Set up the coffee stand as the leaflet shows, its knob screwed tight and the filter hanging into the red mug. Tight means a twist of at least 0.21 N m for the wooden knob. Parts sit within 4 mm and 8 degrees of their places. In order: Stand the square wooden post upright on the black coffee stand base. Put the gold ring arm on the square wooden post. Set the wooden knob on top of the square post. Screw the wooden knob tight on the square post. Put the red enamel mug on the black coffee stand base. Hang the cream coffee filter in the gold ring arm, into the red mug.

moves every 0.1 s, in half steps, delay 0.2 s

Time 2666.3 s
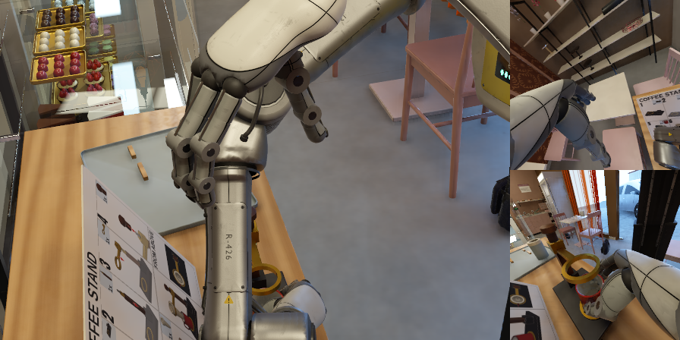C536 R489712446454573551574500567046t513519634i526581636m506581635r489546560e490625466 L491588374500600500583500556104t509510633i525388635m507387635r489387631e575585347

Rt504543485
Rt504543485
Rt504543485
R501500502500498500500t503543485
R501500502499496498500t503543485
Rt503543485
R502498503499498498500t503543485
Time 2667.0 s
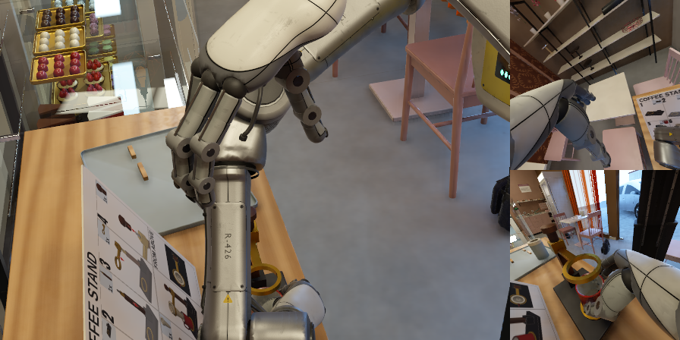C536 R489713446454573550573500568046t513519634i526581636m506581635r489546560e490625466 L491588374500600500583500556104t509510633i525388635m507387635r489387631e575585347

R502500503499498498500t503543485
R501500502499498498500t503543485
R501500502499498498500t503543485
R501502502497496499500t503543485
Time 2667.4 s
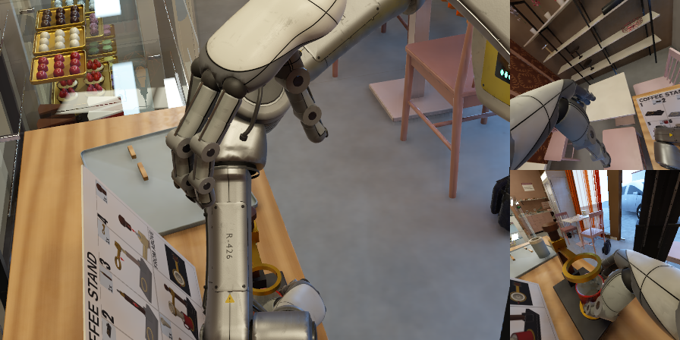C536 R489713446454574549572499569046t513519634i526581636m506581635r489546560e490625466 L491588374500600500583500556104t509510633i525388635m507387635r489387631e575585347

R502504503t503543485
R502506503t503543485
R502510503t503543485
R501510502t503543485
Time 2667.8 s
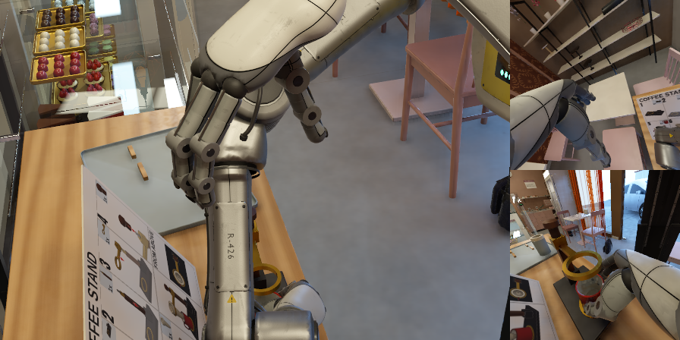C536 R489714446453575547571500571046t513519634i526581636m506581635r489546560e490625466 L491588374500600500583500556104t509510633i525388635m507387635r489387631e575585347

Rt503543485
Rt503543485m500480494
Rt503543485
Rt503543485
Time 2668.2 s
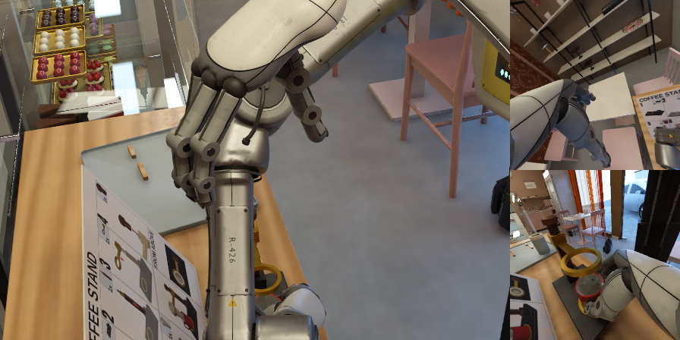C536 R489715446453575547571500570046t513519634i526581636m507581635r489546560e491626466 L492588374500600500583500556104t509510633i525388635m507387635r489387631e575585347

Rt501529493i498485497m500486497
Rt500507499i499496499m500497499
Rt500499500i500501500m499500500
Rm500501500
Rt500499500
Ri500501500m500501500
Rt500497500i500503500m500503500
Rt499494500i499507500m500508500r500498504
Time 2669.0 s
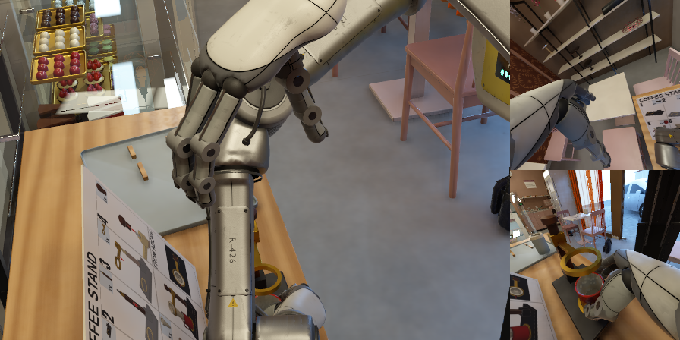C536 R489716446453575547571500571052t513516634i526584636m507583635r489546560e491627466 L491588374500600500583500556104t509510633i525388635m507387635r489387631e575585347

Rt499492500i499509500m500510500r500499506
Rt499492500i500510500m500510500r500499506
Rt499496500i500506500r500499506
Ri500502500m500502500r500499505
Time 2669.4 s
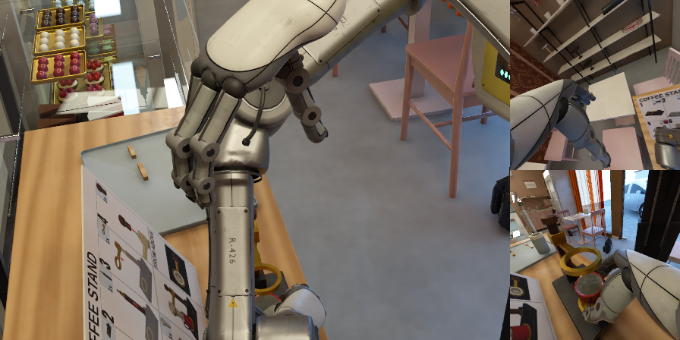C536 R489716446453575547571500571066t512510634i525592636m507592636r489545564e491627466 L491588374500600500583500556104t509510633i525388635m507387635r489387631e575585347

R506498498i500499500m500499500r500499504
R519492485
R533486470
R541482465r500500501
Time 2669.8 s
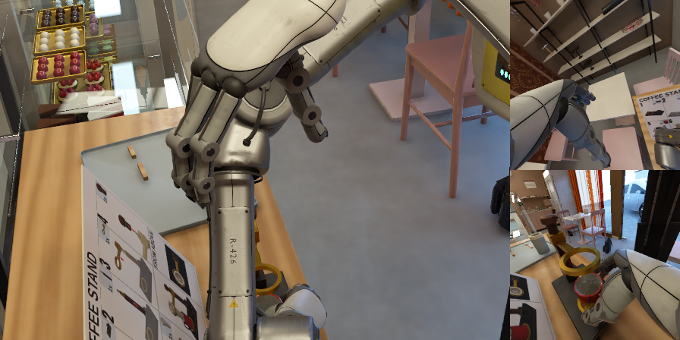C536 R490715445453575547571500570072t511507634i526595636m507595636r489544571e492627465 L491588374500600500583500556104t509510633i525388635m507387635r489387631e575585347

R541482465
R538484467500500500500
R529488475
R517494489
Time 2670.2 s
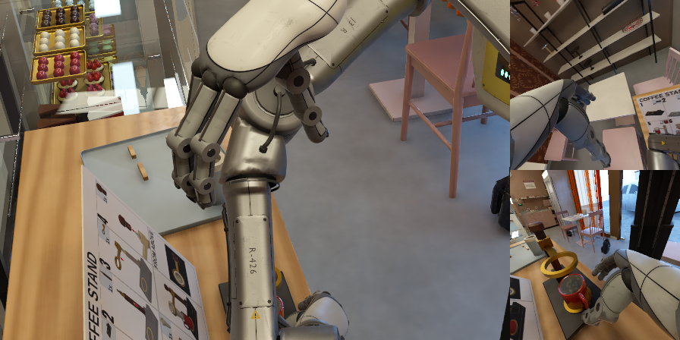C536 R497712438453575547571500570072t511507634i526595636m507595636r489544571e496627460 L492588374500600500583500556104t509510633i525388635m507387635r489387631e575585347

hold
hold
hold
hold
R513482523496504498500t500497500i500503500m500504500
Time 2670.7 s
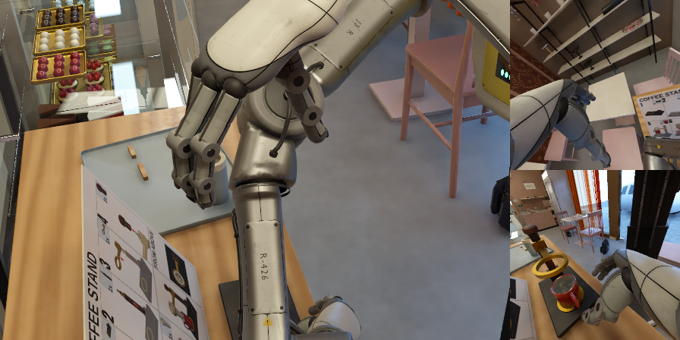C536 R500711435453575547571500570072t511507634i526595636m507595636r489544571e498627458 L491588374500600500583500556104t509510633i525388635m507387635r489387631e575585347

R527464544492508496500t499496500i500504500
R537450562489512495500
R542446573488514493500
R540440581486516493500e435448575
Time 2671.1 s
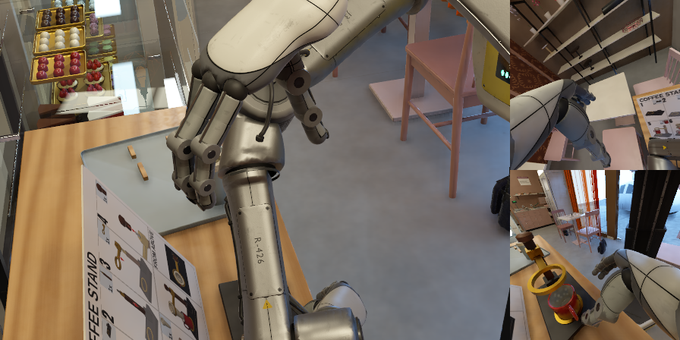C536 R505706442457578545574502567079t511503634i526598636m507598636r489544571e490621465 L492588374500600500583500556104t509510633i525388635m507387635r489387631e575585347

R538440588484516491500
R533442591486518490500
R528444595486520490500
R518446599486520490500
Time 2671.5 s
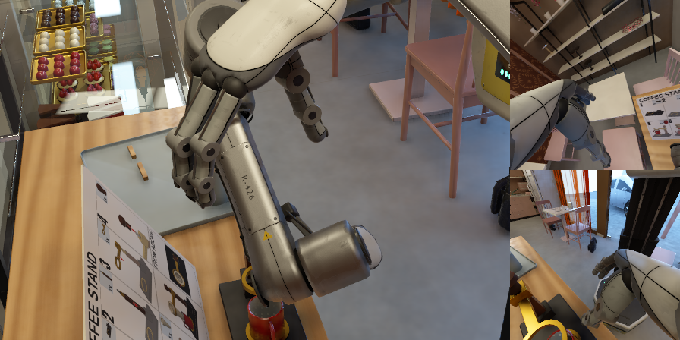C536 R514694458465585540581506559080t511503634i526599636m507599636r489544571e477609483 L492588374500600500583500556104t509510633i525388635m507387635r489387631e575585347

R508452601485518488500
R494458605485520488500
R483464608483520490500
R471470604484520491500
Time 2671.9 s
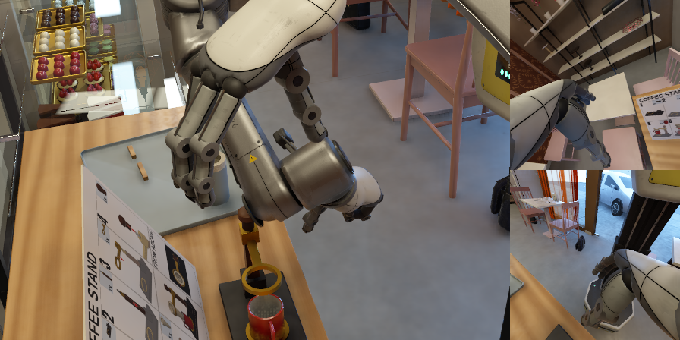C536 R516686476474590534587507549080t511503634i526599636m507599636r489544571e470603502 L491588374500600500583500556104t509510633i525388635m507387635r489387631e575585347

R462478601484518491500
R452484597486518490500
R447488596487518492500e540462652
R439494589486516493500
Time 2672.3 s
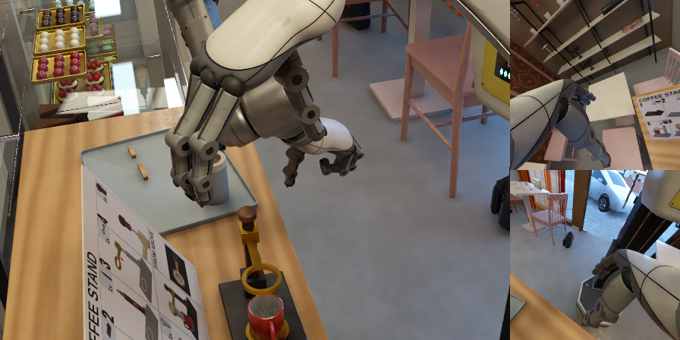C536 R509680499485596524594506534080t511503634i526599636m507599636r489544571e471593546 L491588374500600500583500556104t509510633i525388635m507387635r489387631e575585347

R433500584487514495500
R429506577488514493500
R424510573489514495500
R421512568489512495500
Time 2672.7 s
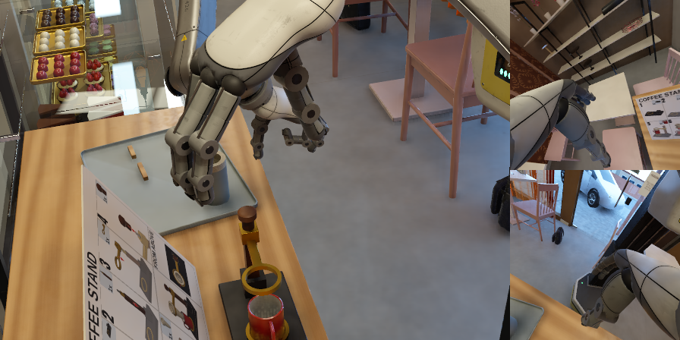C536 R495680517493599514597504523080t511503634i526599636m507599636r489544571e482587572 L491588375500600500583500556104t509510633i525388635m507387635r489387631e575585347

R420514564491510497500
R420516561491510497500
R419518559491510497500e506502508
R422524555492510498500
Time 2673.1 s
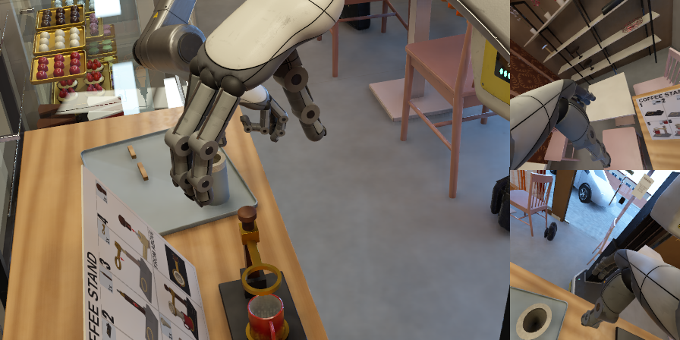C536 R478683531498600507599501514080t511503634i526599636m507599636r489544571e489586581 L491588374500600500583500556104t509510633i525388635m507387635r489387631e575585347

R431532549492510498500
R456540535494506499500
R478540517
R493526504499500503500
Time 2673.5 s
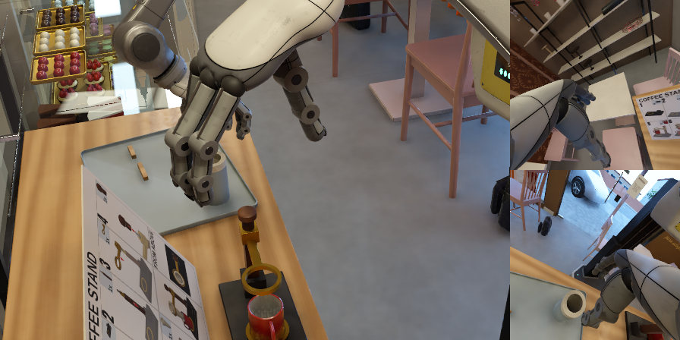C536 R464690542502600500600498507080t511503634i526599636m507599636r489544571e488589581 L491588375500600500583500556104t509510633i525388635m507387635r489387631e575585347

hold
hold
hold
hold
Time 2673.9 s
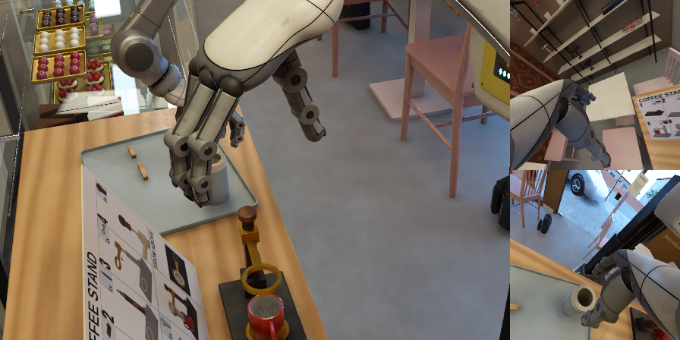C536 R463694542501600500600499507080t511503634i526599636m507599636r489544571e487591580 L491588374500600500583500556104t509510633i525388635m507387635r489387631e576585347

hold
R502498496
R504498495
hold
hold
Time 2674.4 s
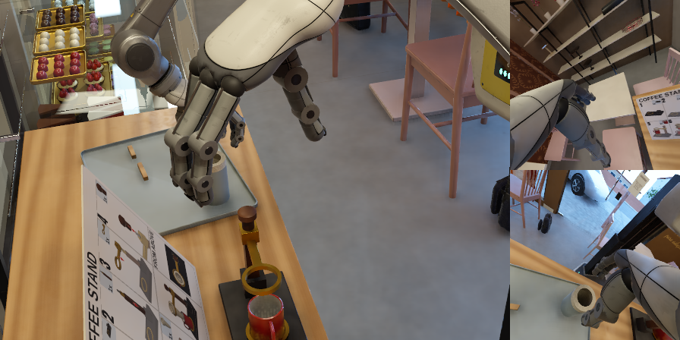C536 R463694542501600500600499507080t511503634i526599636m507599636r489544571e487591580 L491588375500600500583500556104t509510633i525388635m507387635r489387631e575585347

hold
R502518499
R500538500
R500546500
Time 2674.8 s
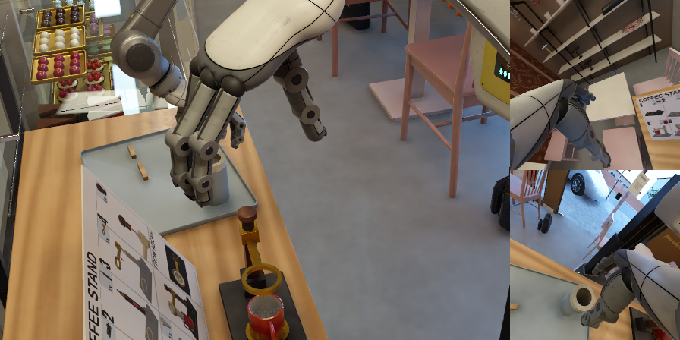C536 R463694542500600500600500507080t511503634i526599636m507599636r489544571e487592580 L491588374500600500583500556104t509510633i525388635m507387635r489387631e576585347

R502540499
R504522499
R504506499
hold
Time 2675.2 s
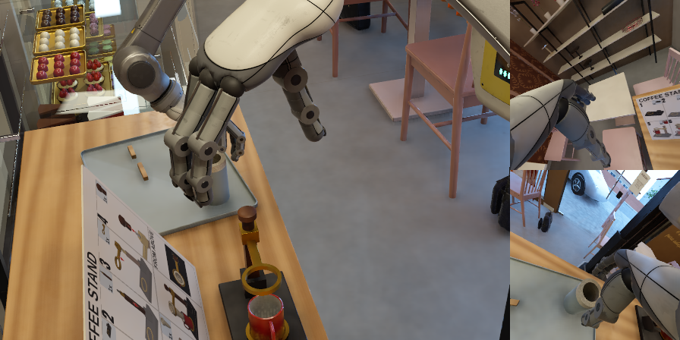C536 R462703542501600500600499507080t511503634i526599636m507599636r489544571e485597577 L491588374500600500583500556104t509510633i525388635m507387635r489387631e575585347

hold
hold
hold
Rt500502500i500498500m500497500
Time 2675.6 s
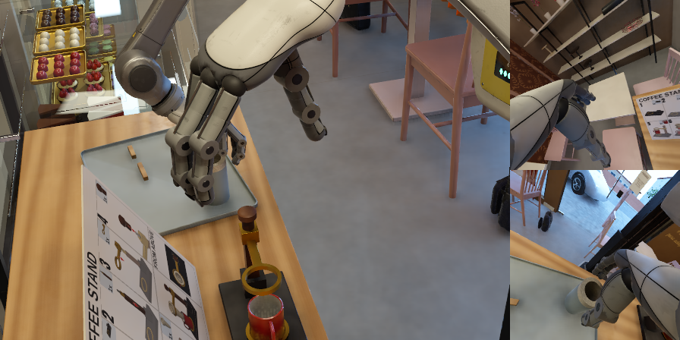C536 R462703542501600500600499507080t511503634i526599636m507599636r489544571e485597577 L491588375500600500583500556104t509510633i525388635m507387635r489387631e576585347

Rt501505500i500494500m500493500
Rt501508500i500491500m500490500
Rt502510500i500490500m500489500
Rt502510500i500489500m500489500
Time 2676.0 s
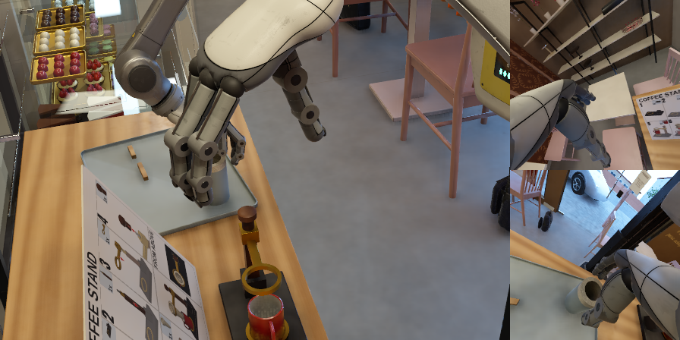C536 R462704542501600500600499507075t511505634i526596636m507596636r489544571e485597577 L491588374500600500583500556104t509510633i525388635m507387635r489387631e575585347

Rt502510500i500490500m500495500
Rt501508500i500495500m500495500
Rt500505499i500497499m500496499
Rt501521496i499489498m500488497r500500497
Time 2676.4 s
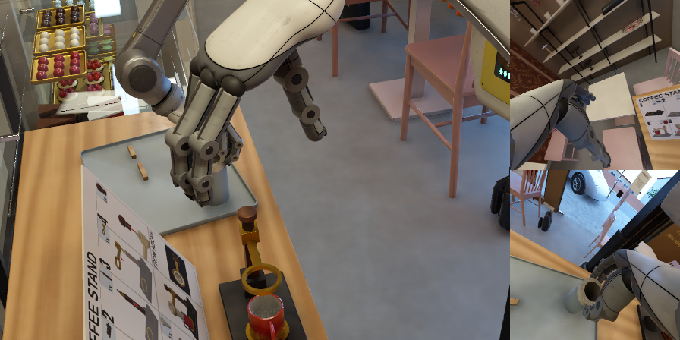C536 R462703542501600500600499507053t513515634i526583636m507584636r489544571e485597577 L491588374500600500583500556104t509510633i525388635m507387635r489387631e576585347

Rt503536491i498481496m499481494
R503486501t504541488i498479495m499480493r500500497
R503466501t504541488i498478495m499478493r500500497
R503448498t503538490i498479496m500480494r500500497
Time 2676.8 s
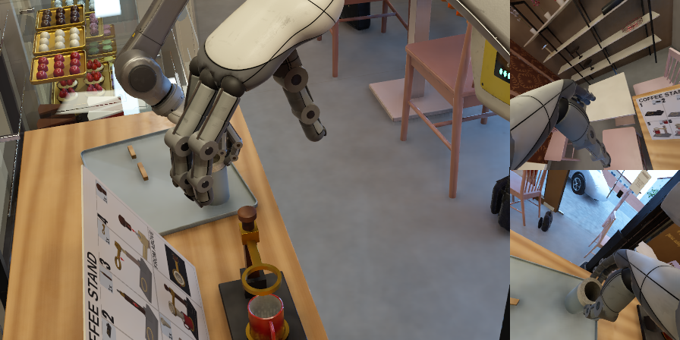C536 R462703542501600500600499507049t513517634i526582635m507582635r489544569e485597578 L491588375500600500583500556104t509510633i525388635m507387635r489387631e576585347

R504442499t503534491i498481496m500481494r500500497
R504440499t502530493i498484497m500484496r500501497
R503438501t502525495i498487498m499487497r500501497
R502442499t501520496i498490498m499489497r500501497
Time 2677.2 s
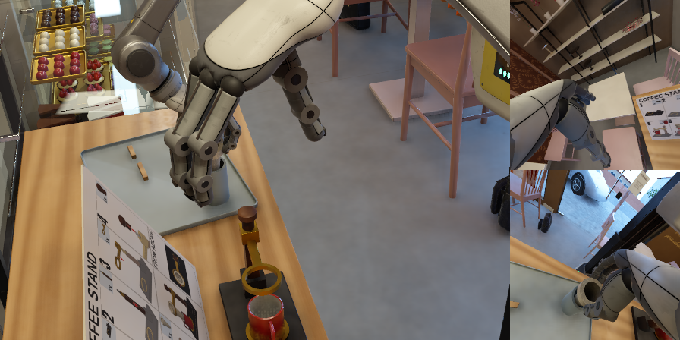C536 R462693542500600500600500507049t513516634i527581635m507581635r489544565e488591581 L491588374500600500583500556104t509510633i525388635m507387635r489387631e576585347

R502452499t501517498i498491499m500491498r500501497
R502468499t501515498i499492499m500492498
R502484499t501519498i499491499m500491498r500501498
R504494499t502523496i499489498m500489497r500501499
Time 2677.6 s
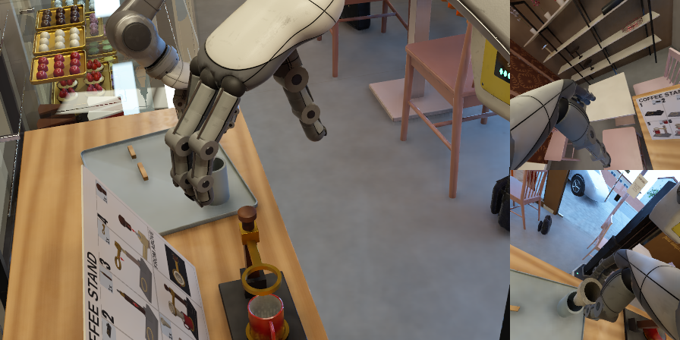C536 R462682542500600500600500507050t513515634i526581636m507581636r489545561e490586583 L491588374500600500583500556104t509510633i525388635m507387635r489387631e575585347

Rt502525496i498488498m500488497
Rt502525496
Rt502525496
R505496497t502525496
R520482479500504500500t502524496
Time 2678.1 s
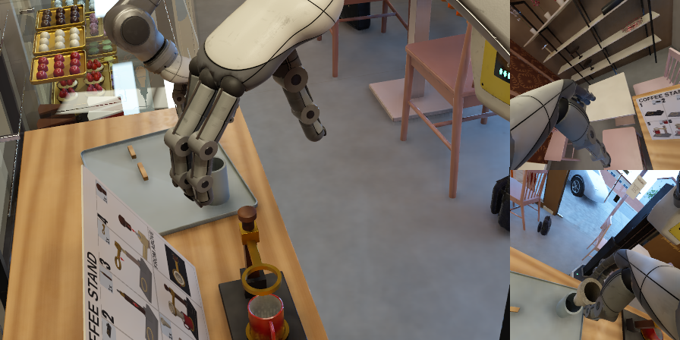C536 R462681542500600500600500507050t513516634i526581636m507581636r489546560e490586583 L491588375500600500583500556104t509510633i525388635m507387635r489387631e575585347

R537464458500506500500t502524496
R551450439500508500500t502524496e502478496
R556444429500510500500t502525496i499488498
R557440420500512500500t502525496
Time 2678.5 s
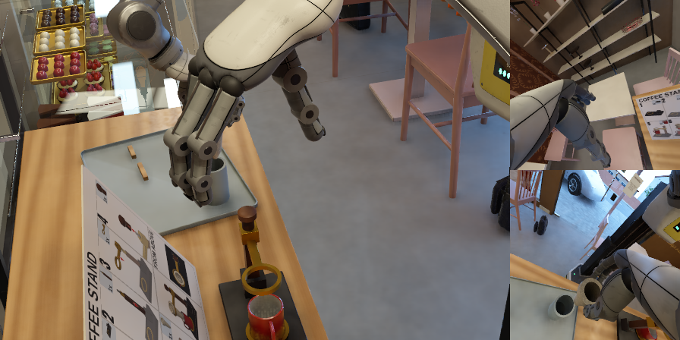C536 R468676534500600500600500504050t513516634i526581636m507581636r489546560e491583584 L491588375500600500583500556104t509510633i525388635m507387635r489387631e576585347

R558442418500514500500t502524496
R557444416499514498500t502524496
R554448413497514499500t502523496
R552452409497514499500t502523496
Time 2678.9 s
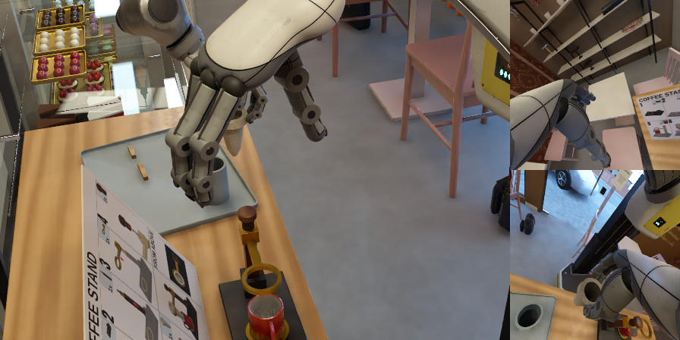C536 R479664517500600501600501494050t513516634i526581636m507581636r489546560e491580582 L491588374500600500583500556104t509510633i525388635m507387635r489387631e575585347

R549456404497516499500t502523496
R544464400499516498500t502523496e463496445
R538472395497516499500t502523496i499489498
R533480391497516499500t502523496
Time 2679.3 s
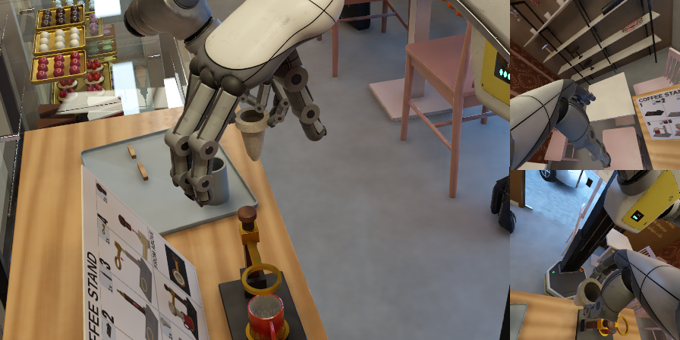C536 R489655498499600500599501484050t513516634i526581636m507581636r489546560e486579575 L491588375500600500583500556104t509510633i525388635m507387635r489387631e575585347

R526488388497518499500t502523496
R514498389497518499500t502523496i498489498
R505508390497518502500t502523496
R495520390497518502500t502523496
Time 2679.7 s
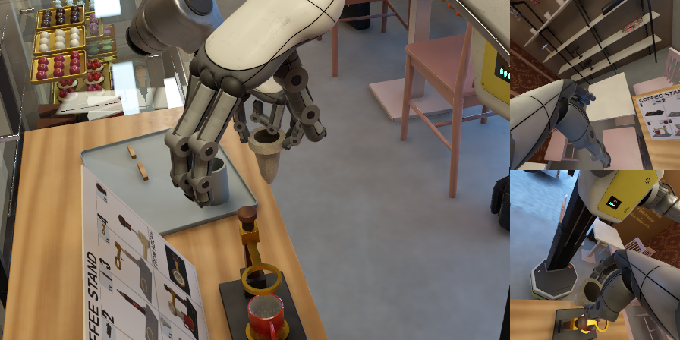C536 R493653475500600500596500472050t513516634i526581636m507581636r489546560e477581560 L491588374500600500583500556104t509510633i525388635m507387635r489387631e575585347

R488532392497518502500t502523496
R484542405498516501500t502523496
R485546421497514502500t502523496e482528427
R491548448t502523496
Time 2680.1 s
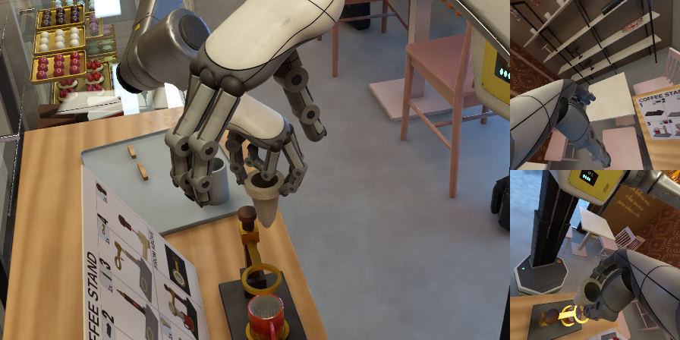C536 R490659454499600500592501460050t513516634i526581636m507581636r489546560e470586542 L491588374500600500583500556104t509510633i525388635m507387635r489387631e575585347

R498546475497504502500t502523496
R500532493t502523496
R502512499498502501500t502523496
Rt502523496
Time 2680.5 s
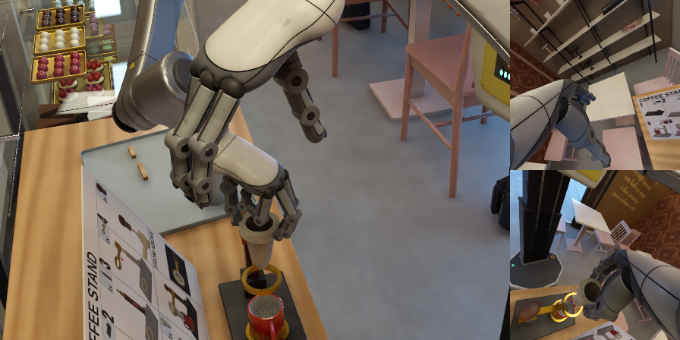C536 R488669446499600500590501457050t513516634i526581636m507581636r489546560e469591535 L491588374500600500583500556104t509510633i525388635m507387635r489387631e575585347

Rt502523496
R503500501t502523496m499488497
R501514502t502523496
R499532503498500501500t503523496
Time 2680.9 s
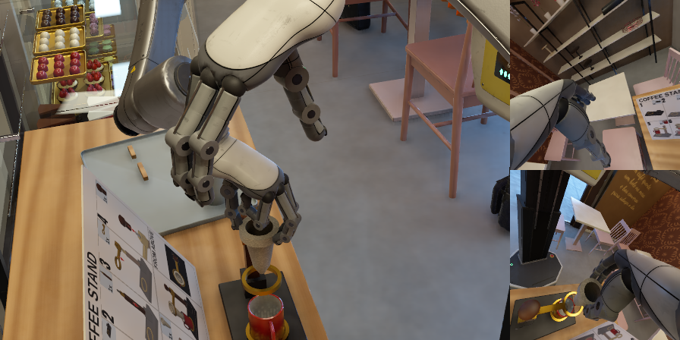C536 R488669446498600499590501456050t513516634i526581636m507581636r489546560e469591535 L491588374500600500583500556104t509510633i525388635m507387635r489387631e575585347

R499550503t503524496
R501560502t503524496
R501560502t503524496
R503554501t502524496
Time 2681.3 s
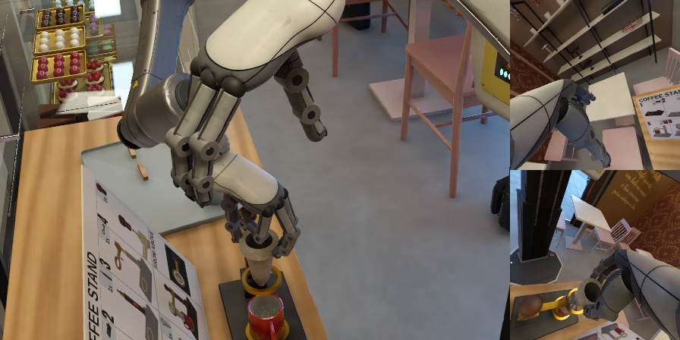C536 R488679447498600499590501456050t513516634i526581636m507581636r489546560e468596534 L491588374500600500583500556104t509510633i525388635m507387635r489387631e575585347

R503540501t502523496
R503526501t502523496
R503520501t502524496
R504516499t502524496
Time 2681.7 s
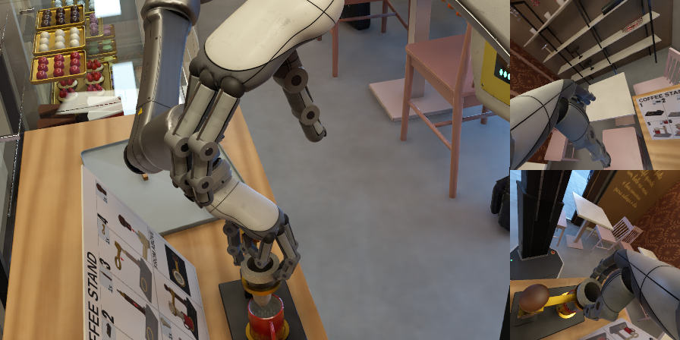C536 R488688447498600499590501456050t513516634i526581636m507581636r489546560e468602533 L491588374500600500583500556104t509510633i525388635m507387635r489387631e575585347

R503508501t502524496
R503502501t502523496
Rt502524496
Rt502524496
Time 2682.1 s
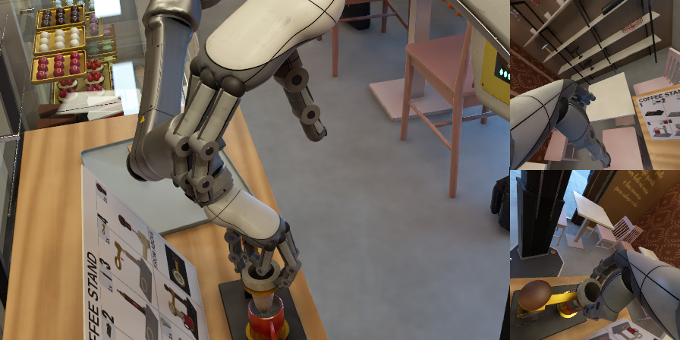C536 R488690447498600498590501456050t513516634i526581636m507581636r489546560e468604532 L491588374500600500583500556104t509510633i525388635m507387635r489387631e575585347

Rt502523496
R504498502t502523496
R506498501t502518498i499492499m500491498
Rt500506500i500497500m500497500
Rt500499500i500501500m500501500
hold
Ri500501500m500501500
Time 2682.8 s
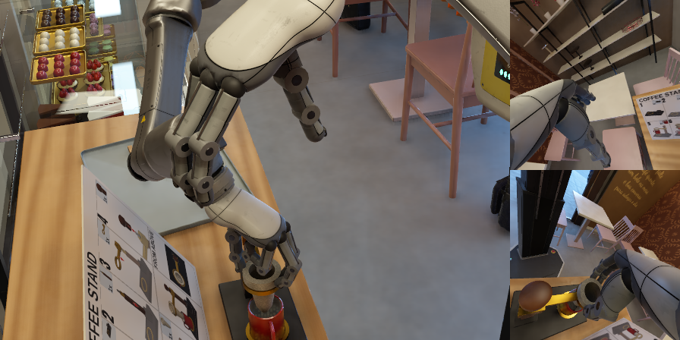C536 R488690447498600498590501456054t512513634i526583636m507583636r489546560e468604532 L491588374500600500583500556104t509510633i525388635m507387635r489387631e575585347

Rt500500499i500501500m500501500
Rt500498500i500503500m500503500
Rt499495500i500508500m500508500r500499503
Rt499492500i500510500m500510500r500499506
Rt499495500i500509500m500509500r500499506
Rt500498500r500499506
